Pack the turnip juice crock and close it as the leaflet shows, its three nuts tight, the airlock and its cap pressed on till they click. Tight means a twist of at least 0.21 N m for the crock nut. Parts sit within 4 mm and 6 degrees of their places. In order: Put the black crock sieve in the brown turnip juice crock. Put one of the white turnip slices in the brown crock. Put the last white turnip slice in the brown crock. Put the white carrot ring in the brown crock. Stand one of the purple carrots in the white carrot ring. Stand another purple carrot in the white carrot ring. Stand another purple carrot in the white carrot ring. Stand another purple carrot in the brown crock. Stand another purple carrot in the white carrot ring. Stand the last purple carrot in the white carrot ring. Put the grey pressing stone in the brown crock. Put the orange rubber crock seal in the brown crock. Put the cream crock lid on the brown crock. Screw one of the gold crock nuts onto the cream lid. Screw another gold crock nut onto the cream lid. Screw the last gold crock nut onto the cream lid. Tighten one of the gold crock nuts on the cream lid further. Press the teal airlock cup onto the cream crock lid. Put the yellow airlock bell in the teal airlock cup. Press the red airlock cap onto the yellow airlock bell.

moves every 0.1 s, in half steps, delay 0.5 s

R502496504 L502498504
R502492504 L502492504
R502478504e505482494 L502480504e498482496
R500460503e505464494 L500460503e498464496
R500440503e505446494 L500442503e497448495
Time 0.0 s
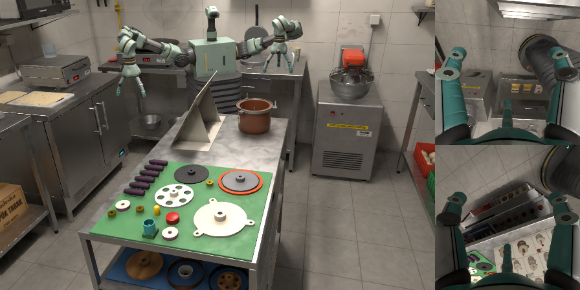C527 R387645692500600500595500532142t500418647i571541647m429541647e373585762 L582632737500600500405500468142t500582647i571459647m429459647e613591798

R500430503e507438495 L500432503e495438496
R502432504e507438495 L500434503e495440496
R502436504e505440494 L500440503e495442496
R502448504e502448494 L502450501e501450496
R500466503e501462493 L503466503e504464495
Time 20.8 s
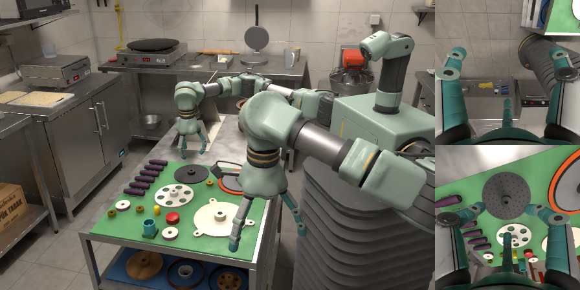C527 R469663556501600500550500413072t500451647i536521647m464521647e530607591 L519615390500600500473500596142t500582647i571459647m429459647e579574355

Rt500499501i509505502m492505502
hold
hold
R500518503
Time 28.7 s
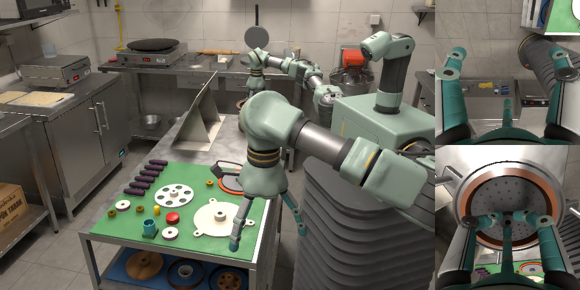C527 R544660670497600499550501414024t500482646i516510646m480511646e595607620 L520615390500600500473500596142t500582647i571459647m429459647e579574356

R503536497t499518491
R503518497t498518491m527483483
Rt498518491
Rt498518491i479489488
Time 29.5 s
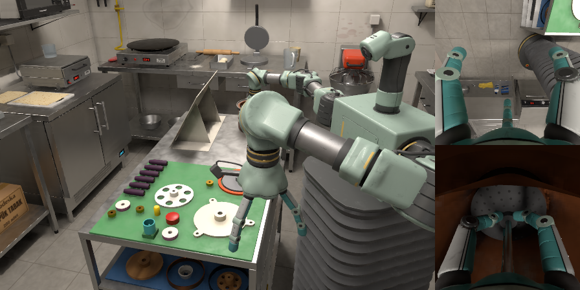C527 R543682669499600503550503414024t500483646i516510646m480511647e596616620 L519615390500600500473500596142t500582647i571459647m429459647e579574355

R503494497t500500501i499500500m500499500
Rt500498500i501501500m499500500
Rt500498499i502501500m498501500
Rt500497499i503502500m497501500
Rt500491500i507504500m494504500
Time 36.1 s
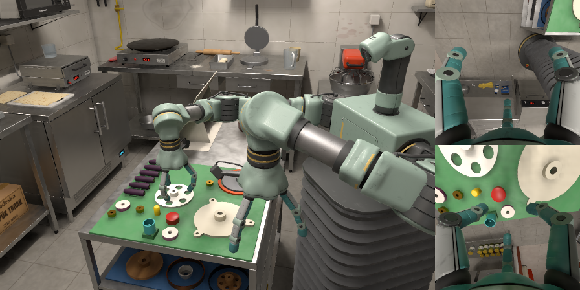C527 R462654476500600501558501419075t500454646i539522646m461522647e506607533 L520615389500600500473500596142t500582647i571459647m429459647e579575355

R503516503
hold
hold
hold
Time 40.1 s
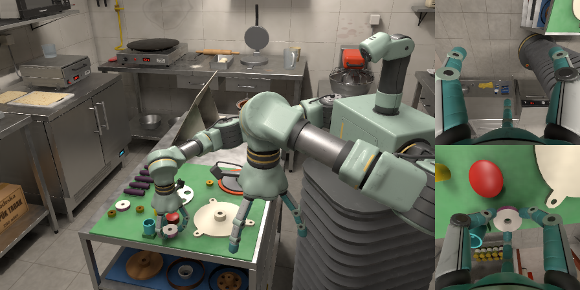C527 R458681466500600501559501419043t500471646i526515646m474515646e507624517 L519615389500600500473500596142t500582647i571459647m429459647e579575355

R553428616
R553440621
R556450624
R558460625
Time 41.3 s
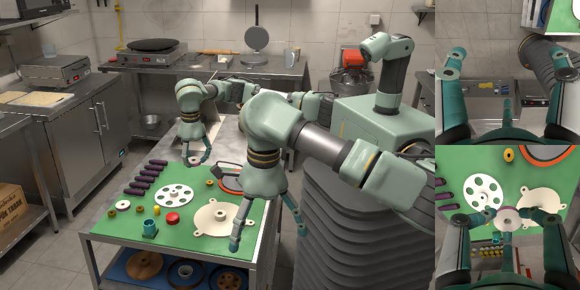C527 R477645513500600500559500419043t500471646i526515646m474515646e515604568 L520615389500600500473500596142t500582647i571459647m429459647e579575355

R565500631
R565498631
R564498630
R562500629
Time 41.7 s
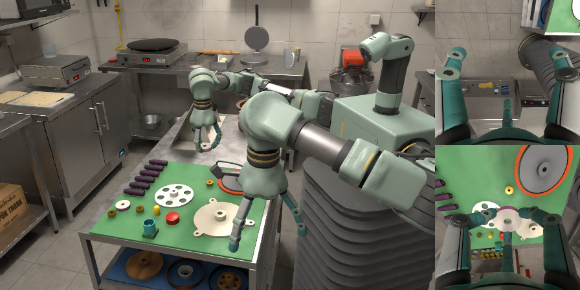C527 R486644535500600500559500419043t500471646i526515646m474515646e527604587 L520615390500600500473500596142t500582647i571459647m429459647e579575355

R561500628
R561498628
R560496629
R560496629
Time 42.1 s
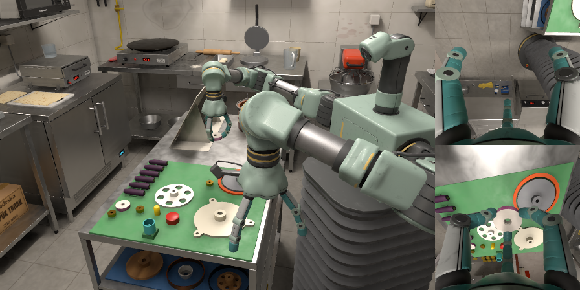C527 R496644557500600500559500419043t500471646i526515646m474515646e543605602 L520615390500600500473500596142t500582647i571459647m429459647e579575355

R558496628
R559500626
R559500626e581494518 Le496498502
R558500628e579478514 Le496498502
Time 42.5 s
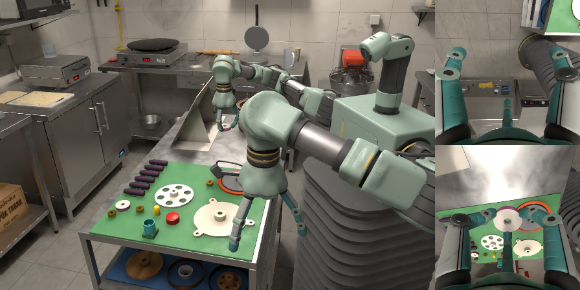C527 R505644579500600499559499419043t500471646i526515646m474515646e561608612 L519615390500600500473500596142t500582647i571459647m429459647e579575356

R560498629e576462508
R560496629e571458504
R562496629
R561496628
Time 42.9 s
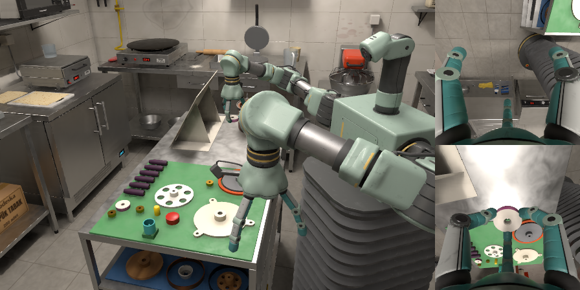C527 R514644601500600499559499419043t500471646i526515646m474515646e576611618 L520615390500600500473500596142t500582647i571459647m429459647e579575356

R560496629
R560496632
R560496632
R561498628i477486488m524485488e494488498
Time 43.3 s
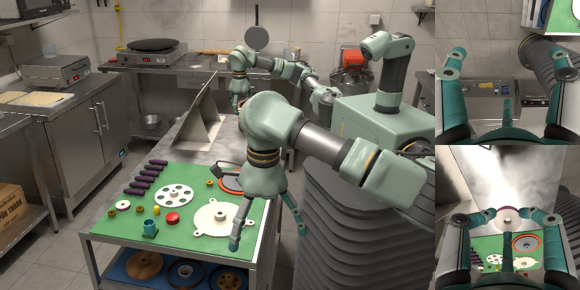C527 R523645622501600499559499419043t500471646i526515646m474515646e589607620 L520615390500600500473500596142t500582647i571459647m429459647e579574355

R559498621e481492498
R555500610e471496497
R542506581
R528512551
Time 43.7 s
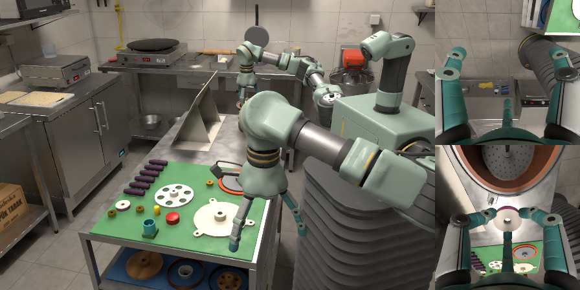C527 R532645644501600499559499419043t500471646i526515646m474515646e596602620 L520615390500600500473500596142t500582647i571459647m429459647e579575355

R515510523
hold
hold
hold
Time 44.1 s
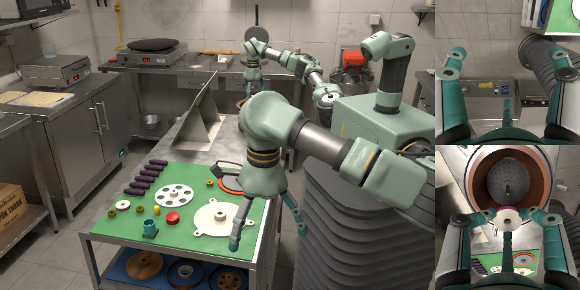C527 R541645664500600499559499419043t500471646i525515646m474515646e594600619 L520615390500600500473500596142t500582647i571459647m429459647e579575355

hold
hold
hold
R501496496
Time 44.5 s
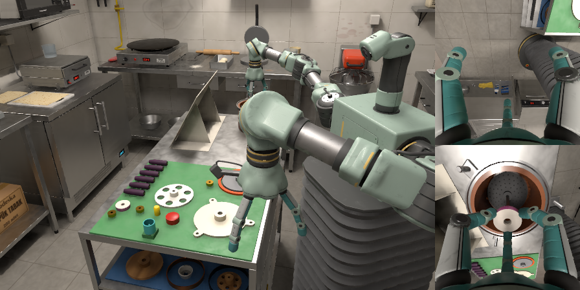C527 R543647669501600500559499419043t500471646i525515646m474515646e592600619 L519615390500600500473500596142t500582647i571459647m429459647e579574355

hold
R502496494m523484488
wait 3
R503518500
R506538499502500501500
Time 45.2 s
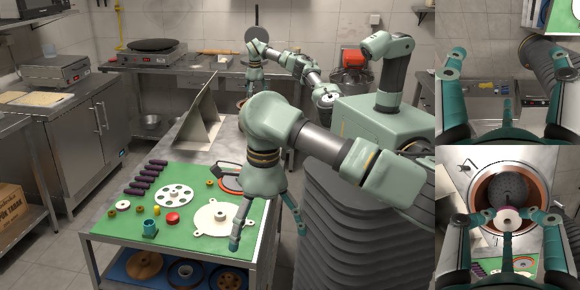C527 R543647669501600500559500419043t500471646i525515646m474515646e592600619 L519615390500600500473500596142t500582647i571459647m429459647e579574355

R506556499
R506562499
R503566500500500503500i478485489
R503570500
R501576498e502542501 Le497500503
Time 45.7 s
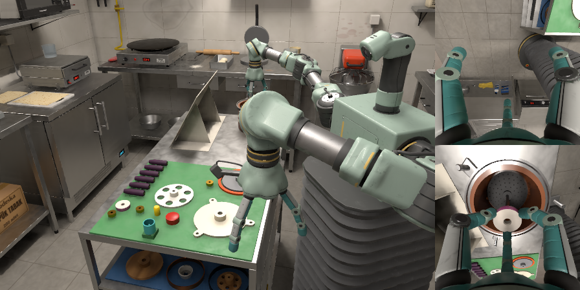C527 R543648668501600500559500419043t500471646i525515645m474515646e592600619 L519615390500600500473500596142t500582647i571459647m429459647e579574355

R501582498
R500582497
R501574496
R503558497
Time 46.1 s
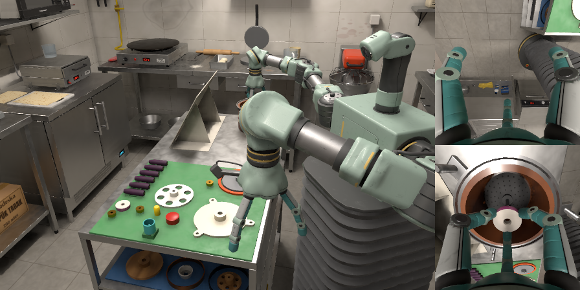C527 R543658669500600500559500419043t500471646i525515645m474515646e595605620 L520615390500600500473500596142t500582647i571459647m429459647e579574355

R501540498
hold
R501506498
hold
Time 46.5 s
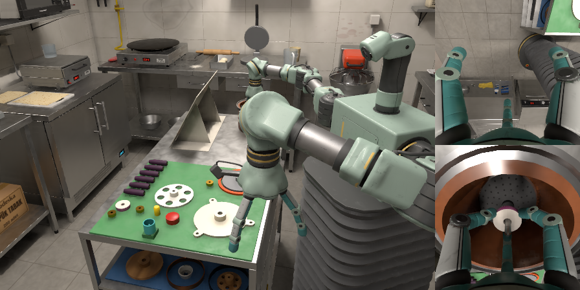C527 R543671669499600500559500419043t500471646i525514645m474515646e595612620 L519615390500600500473500596142t500582647i571459647m429459647e579575355

hold
Rt500515494i483489492m518489492
Rt500505498i494496498m506496498
R503496500t500499500i501500500m499500500
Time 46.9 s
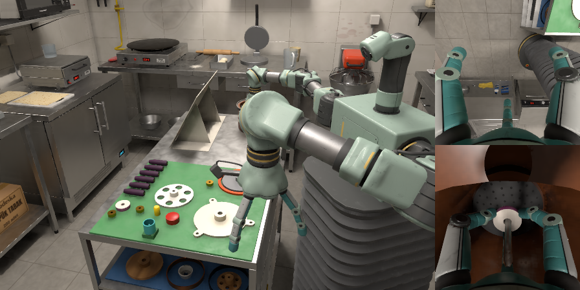C527 R543680669499600500559501419043t500471646i525514645m474515646e595615620 L519615390500600500473500596142t500582647i571459647m429459647e579574356

Rt500498500i502501500m498501500
Rt500497500i502501500m497501500
Rt500496500i503502500m497502500
Rt500495500i504503500m496502500
Ri504502501
Ri503502501
Rt500499501
Rm500501500
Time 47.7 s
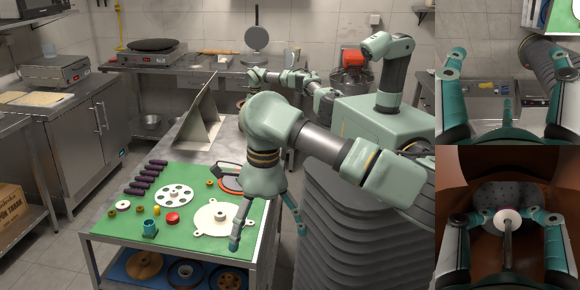C527 R543680669499600500559501419049t500468646i528516646m471516646e595615620 L519615390500600500473500596142t500582647i571459647m429459647e579574356

hold
R503490497
R503468497
R503440497
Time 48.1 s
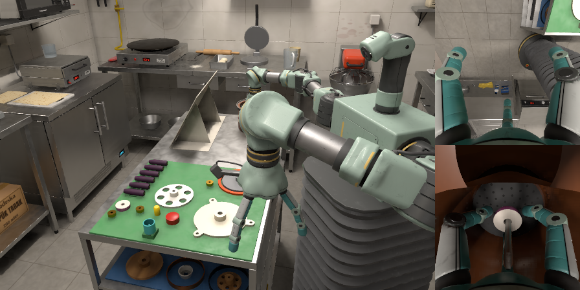C527 R543680669499600500559501419059t500462646i532519647m467518646e595615620 L520615390500600500473500596142t500582647i571459647m429459647e579574356

R501406496e496466499
R501380496t500496500i503502500m496502501e493456499
R496364489500498500500t500492500i507504500m493504501e488450498
R491362477e490446497
R472386446m496502500e495456496
R455418416498496499500e497472497
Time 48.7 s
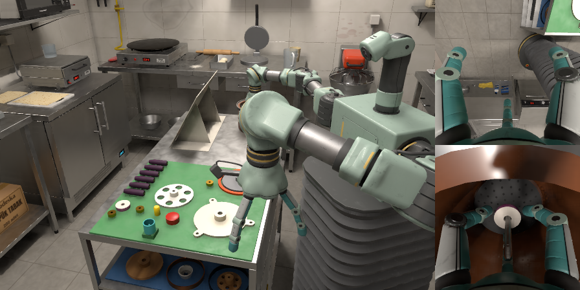C527 R543676669499600500559501419059t500462647i533519647m468519646e595613620 L519615390500600500473500596142t500582647i571459647m429459647e579574356

R438454392
R432476382498496499500
R427490378500496500500
R427496375
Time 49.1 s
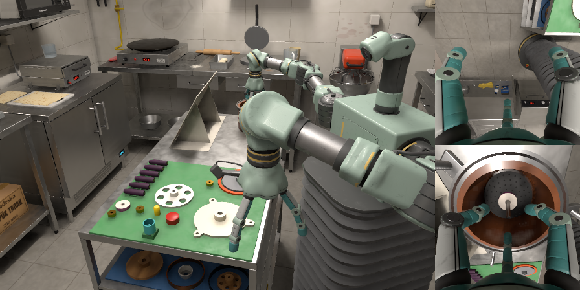C527 R543656667499600501559501420072t500456647i538522647m462522647e595605620 L520615390500600500473500596142t500582647i571459647m429459647e579575356

R428502373500496500500
R428506371
R428510371e436524496
R428514371497496500500
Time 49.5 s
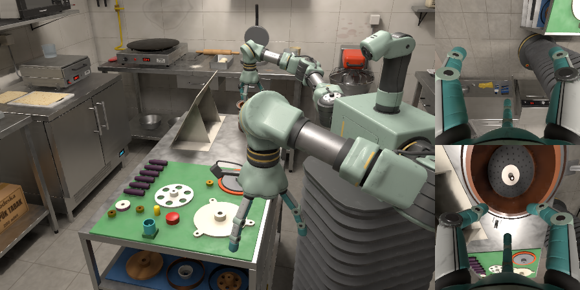C527 R534646652500600500561501421075t500455647i539523647m461523647e595602620 L520615390500600500473500596142t500582647i571459647m429459647e579574355

R428516373
R428522376
R430530378500496500500
R433542383
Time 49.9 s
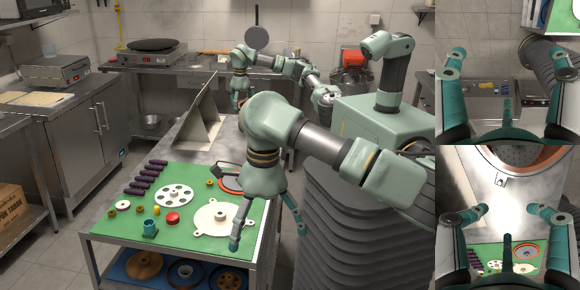C527 R522646632500600501562501422075t500455647i539523647m461523647e590604620 L519615390500600500473500596142t500582647i571459647m429459647e579574355

R444558397500496500500
R458570419
R475568448499498502500
R490558474499498502500
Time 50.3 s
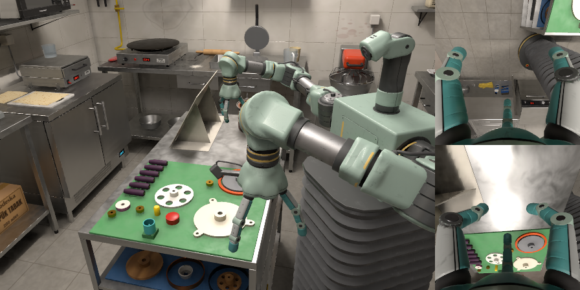C527 R510650611500600500564500423075t500455647i539523647m461523647e578607618 L519615390500600500473500596142t500582647i571459647m429459647e579574355

R499534492
R504516498
hold
hold
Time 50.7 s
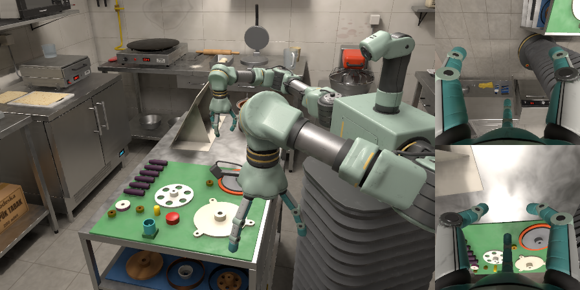C527 R499659593501600501565500424075t500455647i539523647m461523647e566610615 L519615390500600500473500596142t500582647i571459647m429459647e579574355

hold
hold
B501500503
B502500513
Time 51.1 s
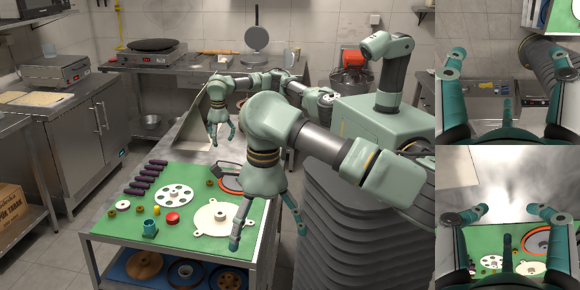C527 R498666590500600500566500425075t500455647i539523647m461523647e565611614 L520615390500600500473500596142t500582647i571459647m429459647e579574355

B504501528
B506501543
B508502555
B510502565
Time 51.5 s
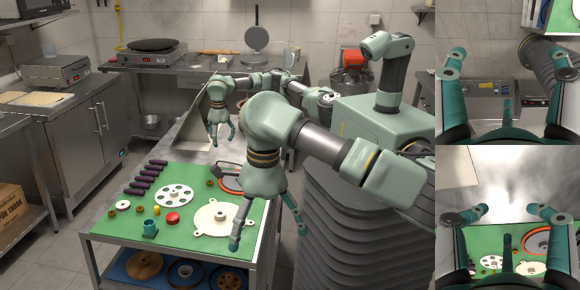C527 R498667590500600500566500425075t500455647i539523647m461523647e565611614 L519615390500600500473500596142t500582647i571459647m429459647e579574355

B511503573
B512502577
B512503577
B511502574
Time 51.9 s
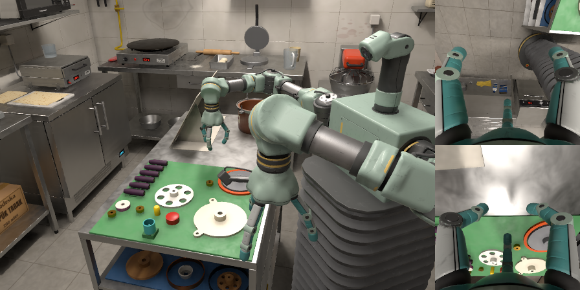C527 R489667581500600500571500430075t500455647i539523647m461523647e554611609 L525615382500600500466500594142t500582647i571459647m429459647e586574352

B510502569
B509502560
B507502548
B505501534
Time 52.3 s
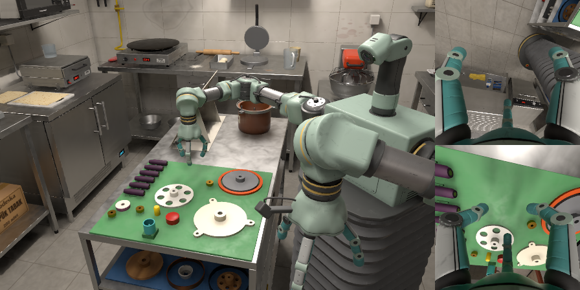C527 R467667550500600500584500445075t500455647i539523647m461523647e525611591 L542615362500600500448500585142t500582647i571459647m429459647e609574345

B503500519
hold
hold
hold
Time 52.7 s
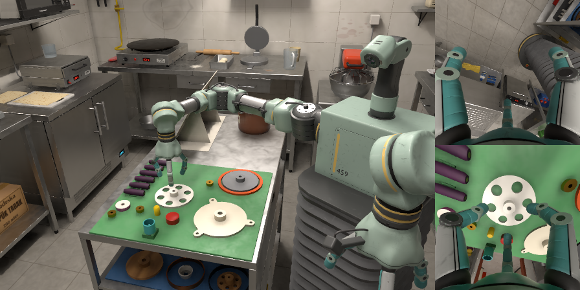C527 R453667516500600500593500463075t500455647i539523647m461523647e501611567 L563615347500600500432500574142t500582647i571459647m429459647e632574343

hold
hold
hold
hold
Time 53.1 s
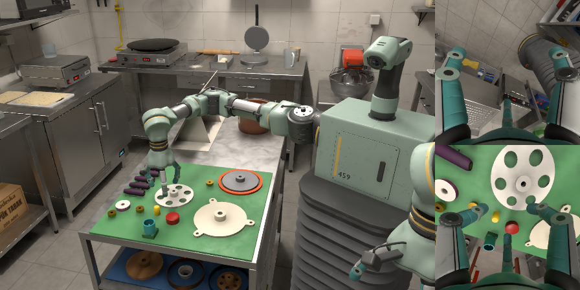C527 R450666504500600501595500469075t500455647i539523647m461523647e495611559 L571615342500600500428500569142t500582647i571459647m429459647e639574343

hold
hold
R482500500
R457502499
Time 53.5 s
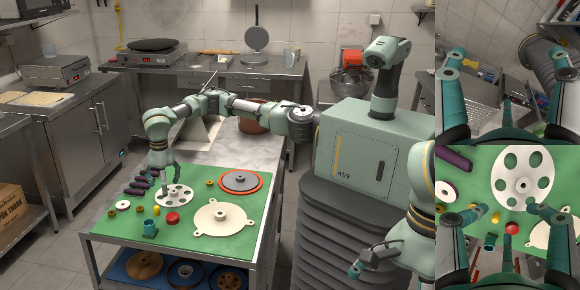C527 R449667504500600500595500469075t500455647i539523647m461523647e495611559 L571615343500600500428500569142t500582647i571459647m429459647e639574344

R423508496
R397512496500498500500
R382516496
R379516496
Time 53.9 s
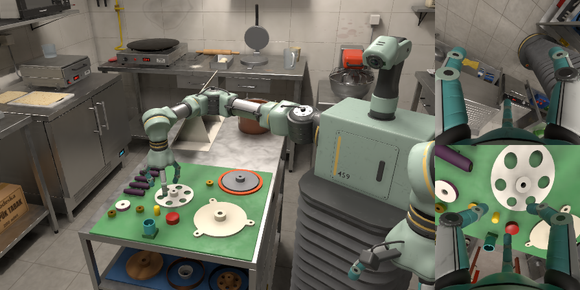C527 R449667504500600500595500469075t500455647i539523647m461523647e495611559 L570615343500600500428500569142t500582647i571459647m429459647e639574343

R384512496
R394508496
R417504497
R443502497
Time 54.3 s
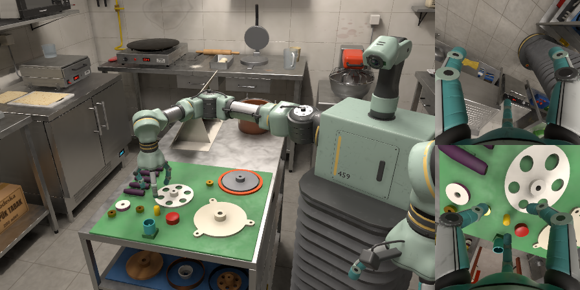C527 R439668504500600500595500469075t500455647i539523647m461523647e490613552 L571615343500600500428500569142t500582647i571459647m429459647e639574343

R470498499
hold
L504498501
hold
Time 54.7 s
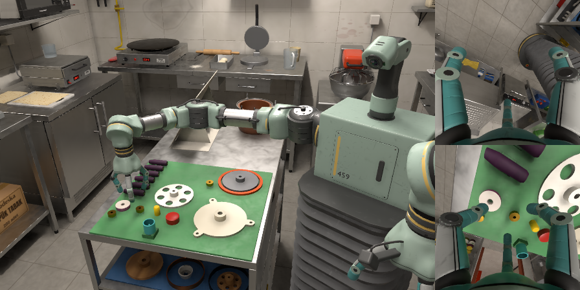C527 R419671503501600500595499470075t500454647i539523647m461523647e481615536 L570615343500600500428500569142t500582647i571459647m429459647e639574343

R503496500
hold
hold
R501516506
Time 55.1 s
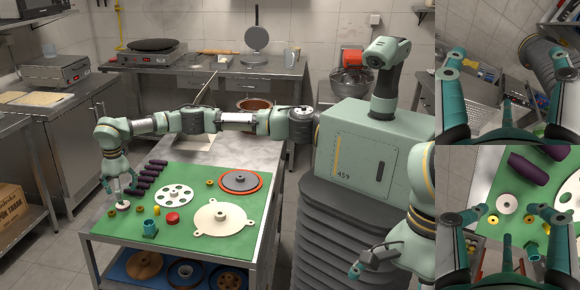C527 R411672502501600500595499470075t500454647i539523647m461523647e478615526 L570615343500600500428500569142t500582647i571459647m429459647e639574343

R500536510
R501556511
R505562509
R505554507
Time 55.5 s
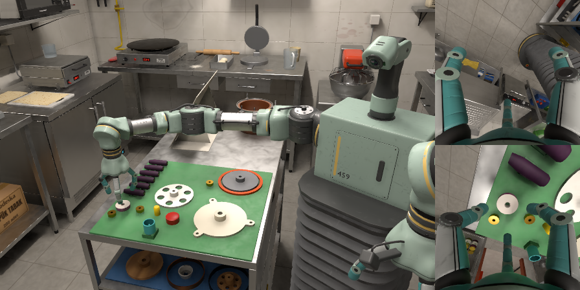C527 R411672502500600500595500470075t500454647i539523647m461523647e478615526 L571615343500600500428500569142t500582647i571459647m429459647e639574343

R505540504
R504522501
hold
hold
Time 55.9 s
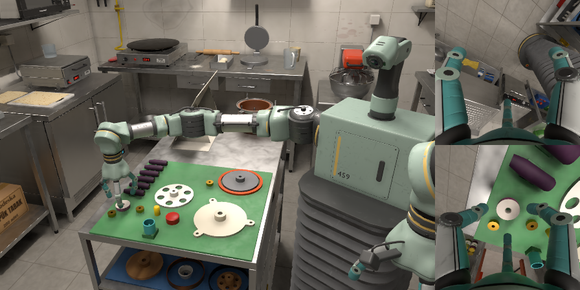C527 R411678503500600500595500470075t500454647i539523647m461523647e478617525 L571615343500600500428500569142t500582647i571459647m429459647e639574343

Rt500505500i496498500m504498500
Rt500512500i490494500m511494500
R504498501t500512500i490494500
Rt500513500i489494500m511494500
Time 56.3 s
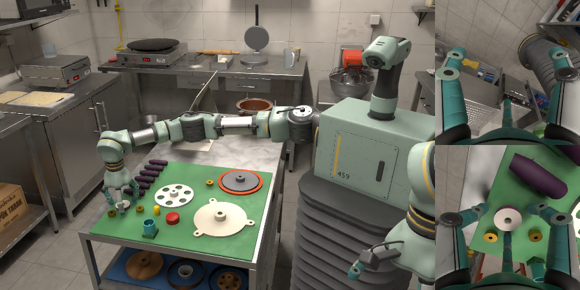C527 R411685504500600500595500470075t500454647i539523647m461523647e478621525 L570615343500600500428500569142t500582647i571459647m429459647e639574343

Rt500502499i498499499m502499499
Rt500507497i492495497m509495497
Rt500514495i483490493m518490493
Rt500521492i474485488m526485488
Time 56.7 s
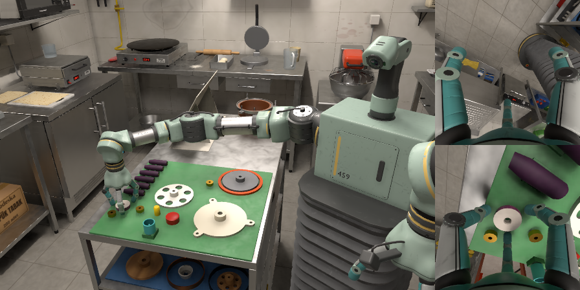C527 R411685504500600500595500470061t500462647i534520647m466520647e478621525 L571615343500600500428500569142t500582647i571459647m429459647e639574343

hold
hold
hold
hold
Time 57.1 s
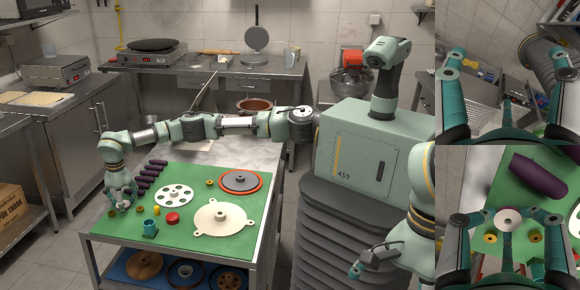C527 R411685504500600500595500470047t500470646i528516646m473516646e478621525 L570615343500600500428500569142t500582647i571459647m429459647e639574343

hold
R504494501
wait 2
R506472499
R509446502
R516410508
R527386517
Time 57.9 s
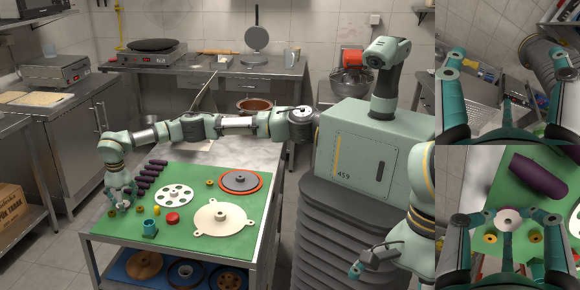C527 R411685504500600500595500470044t500471646i527515646m474516646e478621525 L570615343500600500428500569142t500582647i571459647m429459647e639574343

R543378533
R556384549
R570400563i475488488m523485488
R582416570
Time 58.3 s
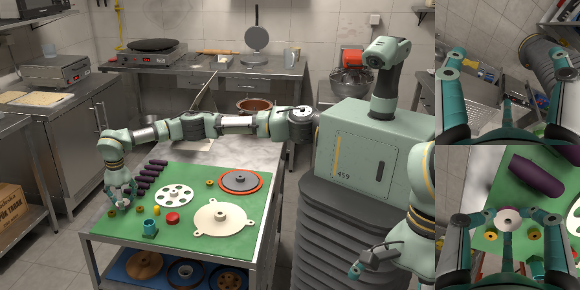C527 R411682504500600500595500470044t500471646i527515646m474516646e479620526 L570615343500600500428500569142t500582647i571459647m429459647e639574343

R591430578
R596440582
R601450585
R602456587
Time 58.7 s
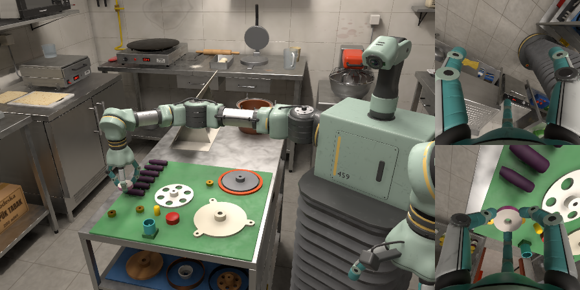C527 R416664509499600500595501470044t500471646i527515646m474516646e482612536 L571615343500600500428500569142t500582647i571459647m429459647e639574343

R604464588498502499500
R605470589
R607476590e597482580 Le494500501
R607478590e606464576
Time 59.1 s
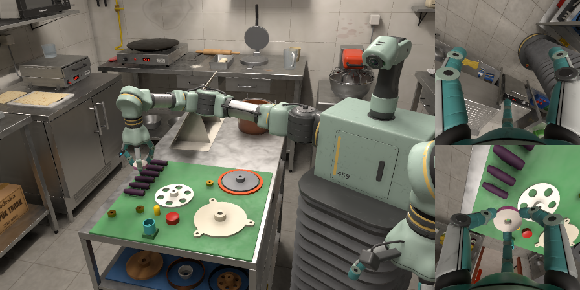C527 R429652521499600500595501470044t500471646i526515645m474515646e491609554 L570615343500600500428500569142t500582647i571459647m429459647e639574343

R607478590
R607480590501502498500
R608484592
R606488592
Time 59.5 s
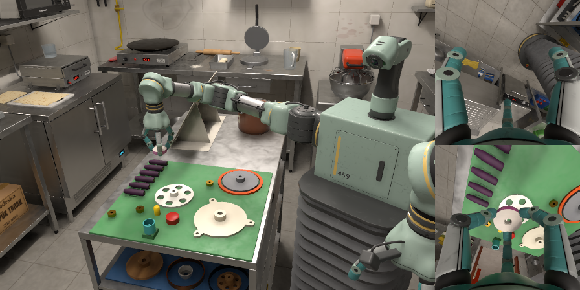C527 R445646536499600500595501469044t500471646i526515645m474515646e504609569 L571615343500600500428500569142t500582647i571459647m429459647e639574343

R601490588e615494540
R592488581500500500500
R573490562
R556492546
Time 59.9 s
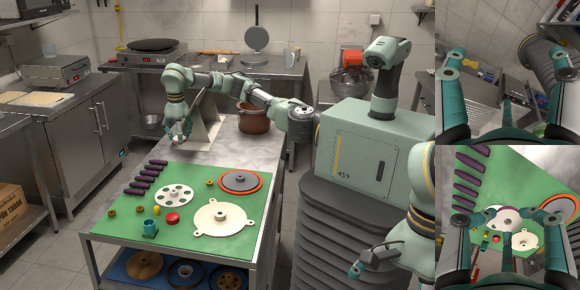C527 R462643551500600500595500469044t500471646i526515645m474515646e523604582 L571615343500600500428500569142t500582647i571459647m429459647e639574343

R534496525
Ri476486489
hold
hold
